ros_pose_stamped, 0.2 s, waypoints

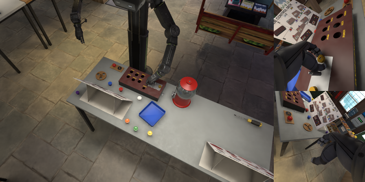R 397 -298 1013, 0 0 -100, 76 65 0, 50, tips 13 8 104, 20 71 106, 5 71 105, -8 34 56, -18 33 50. L 441 420 874, 0 0 -100, -68 73 0, 31, tips 13 -17 104, 20 -61 105, 5 -61 105, -8 -33 53, -18 -33 48. Base. Camera 1252 720 2090, -47 -25 -84, -48 88 0
right_pose: {position: {x: 0.3971, y: -0.2976, z: 1.0125}, orientation: {x: -0.421, y: -0.907, z: 0.000, w: 0.002}}
right_gripper: {position: 0.0496}
right_thumb: {thumb_x: 0.0126, thumb_y: 0.0083, thumb_z: 0.1041}
right_index: {index_x: 0.0199, index_y: 0.0705, index_z: 0.1056}
right_middle: {middle_x: 0.0052, middle_y: 0.0705, middle_z: 0.1051}
right_ring: {ring_x: -0.0080, ring_y: 0.0340, ring_z: 0.0556}
right_little: {little_x: -0.0180, little_y: 0.0329, little_z: 0.0500}
left_pose: {position: {x: 0.4405, y: 0.4202, z: 0.8737}, orientation: {x: 0.368, y: -0.930, z: 0.002, w: 0.001}}
left_gripper: {position: 0.0312}
left_thumb: {thumb_x: 0.0127, thumb_y: -0.0174, thumb_z: 0.1038}
left_index: {index_x: 0.0200, index_y: -0.0614, index_z: 0.1050}
left_middle: {middle_x: 0.0052, middle_y: -0.0612, middle_z: 0.1049}
left_ring: {ring_x: -0.0083, ring_y: -0.0333, ring_z: 0.0534}
left_little: {little_x: -0.0181, little_y: -0.0334, little_z: 0.0482}
base: {forward: 0.0000, left: 0.0000, turn_left: 0.000}

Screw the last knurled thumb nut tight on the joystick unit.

right_pose: {position: {x: 0.3963, y: -0.2978, z: 1.0128}, orientation: {x: -0.421, y: -0.907, z: 0.000, w: 0.002}}
right_gripper: {position: 0.0503}
right_thumb: {thumb_x: 0.0126, thumb_y: 0.0074, thumb_z: 0.1049}
right_index: {index_x: 0.0198, index_y: 0.0707, index_z: 0.1056}
right_middle: {middle_x: 0.0052, middle_y: 0.0703, middle_z: 0.1049}
right_ring: {ring_x: -0.0080, ring_y: 0.0340, ring_z: 0.0557}
right_little: {little_x: -0.0178, little_y: 0.0329, little_z: 0.0501}
left_pose: {position: {x: 0.4390, y: 0.4200, z: 0.8743}, orientation: {x: 0.589, y: -0.808, z: 0.001, w: -0.003}}
left_gripper: {position: 0.0303}
left_thumb: {thumb_x: 0.0127, thumb_y: -0.0184, thumb_z: 0.1038}
left_index: {index_x: 0.0199, index_y: -0.0619, index_z: 0.1046}
left_middle: {middle_x: 0.0052, middle_y: -0.0602, middle_z: 0.1049}
left_ring: {ring_x: -0.0083, ring_y: -0.0333, ring_z: 0.0554}
left_little: {little_x: -0.0181, little_y: -0.0323, little_z: 0.0502}
